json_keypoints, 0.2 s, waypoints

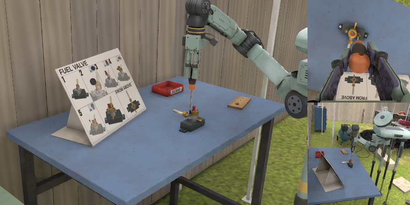R 553 272 238, 0 0 -100, -44 90 0, 32. Base. Camera -384 1311 631, 70 -63 -35, -66 -75 3
{"arm": {"points": [553.1, 272.0, 357.7, 564.6, 248.8, 237.7, 541.7, 295.2, 237.7]}, "base": [0.0, 0.0, 0.000]}

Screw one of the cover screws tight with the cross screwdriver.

{"arm": {"points": [553.1, 272.0, 355.8, 557.3, 262.9, 235.8, 549.0, 281.1, 235.8]}, "base": [-0.2, 0.1, 0.000]}
